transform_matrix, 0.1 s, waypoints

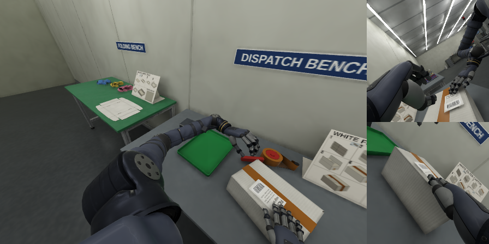R 425 13 841, 34 16 -93, 83 41 37, 25, tips 55 104 74, 25 139 102, 2 149 106, -21 141 102, -40 123 85. L 510 227 1010, -3 -79 -62, -6 62 -79, 36, tips 15 -22 124, 21 -72 125, 4 -72 125, -12 -74 122, -28 -74 110. Base. Head 58 35. Camera 95 76 1422, 43 69 -58, 85 -53 0
right matrix: -0.435 0.834 0.338 0.425 0.900 0.406 0.157 0.013 -0.007 0.373 -0.928 0.841; gripper: 0.025; thumb: 0.055 0.104 0.074; index: 0.025 0.139 0.102; middle: 0.002 0.149 0.106; ring: -0.021 0.141 0.102; little: -0.040 0.123 0.085
left matrix: -0.998 -0.061 -0.026 0.510 -0.017 0.616 -0.788 0.227 0.064 -0.786 -0.615 1.010; gripper: 0.036; thumb: 0.015 -0.022 0.124; index: 0.021 -0.072 0.125; middle: 0.004 -0.072 0.125; ring: -0.012 -0.074 0.122; little: -0.028 -0.074 0.110
base: 0.000 0.000 0.000
head: 1.016 0.619

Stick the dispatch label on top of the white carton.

right matrix: -0.410 0.858 0.309 0.423 0.912 0.385 0.140 0.082 0.001 0.339 -0.941 0.849; thumb: 0.056 0.104 0.074; index: 0.026 0.142 0.098; middle: 0.001 0.146 0.109; ring: -0.018 0.145 0.097
left matrix: -0.998 -0.055 -0.033 0.510 -0.008 0.616 -0.787 0.227 0.064 -0.786 -0.615 1.009; gripper: 0.072; thumb: 0.015 -0.003 0.124; index: 0.021 -0.090 0.125; middle: 0.004 -0.091 0.125; ring: -0.012 -0.091 0.122; little: -0.027 -0.093 0.108
head: 1.007 0.619
